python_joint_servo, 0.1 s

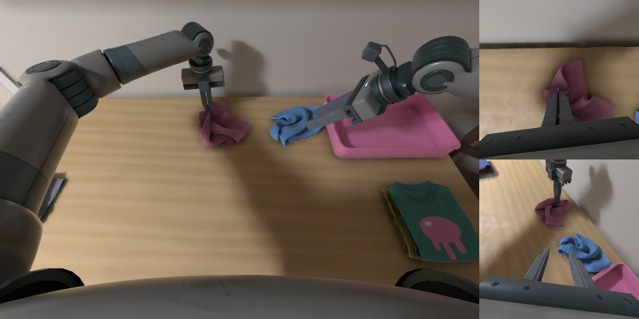R joints 91 67 -93 131 82 -53 12, 533 -208 937, 32 48 -81, 81 -58 -2, 50. L joints 77 21 -84 74 78 -88 61, 707 115 798, 0 0 -100, 14 -99 0, 3. Torso joints 648. Base. Head 0 57. Camera 126 -1 1360, 54 0 -84, 0 -100 0
right.servo_j([1.580, 1.167, -1.625, 2.287, 1.436, -0.918, 0.217])
right.gripper.move(0.050)
left.servo_j([1.349, 0.368, -1.462, 1.296, 1.355, -1.539, 1.060])
left.gripper.move(0.003)
torso.move(0.648)
base.move(0.000, 0.000, 0.000)
head.move(0.001, 0.994)

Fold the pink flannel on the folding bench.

left.servo_j([1.362, 0.387, -1.460, 1.361, 1.332, -1.542, 1.118])
left.gripper.move(0.001)
